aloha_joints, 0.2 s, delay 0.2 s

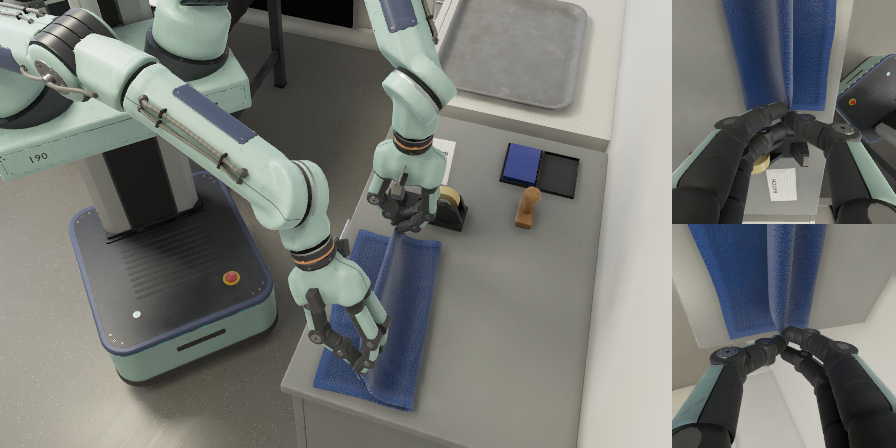R joints -32 77 -11 41 -31 52 -22, 828 175 238, 46 15 -88, 60 68 43, 0, tips 0 -8 176, 15 9 178, -15 6 179. L joints 9 36 -1 90 -42 62 37, 631 363 240, 0 0 -100, -66 -75 -1, 0, tips 0 12 177, 15 -4 178, -15 -6 178. Torso joints 497. Camera 1215 -55 1094, -57 28 -78, 44 90 0
[0.165, 0.634, -0.012, 1.563, -0.724, 1.081, 0.639, 0.00, 0.000, 0.012, 0.177, 0.015, -0.004, 0.178, -0.015, -0.006, 0.178, -0.563, 1.351, -0.185, 0.712, -0.534, 0.902, -0.382, 0.00, 0.000, -0.008, 0.176, 0.015, 0.009, 0.178, -0.015, 0.006, 0.179, 0.497]

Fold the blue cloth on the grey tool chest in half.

[0.164, 0.654, -0.004, 1.670, -0.731, 0.958, 0.767, 0.00, 0.000, -0.021, 0.157, 0.015, 0.019, 0.164, -0.015, 0.019, 0.164, -0.553, 1.410, -0.203, 0.653, -0.565, 1.039, -0.472, 0.00, 0.000, 0.022, 0.158, 0.015, -0.016, 0.166, -0.015, -0.021, 0.164, 0.496]
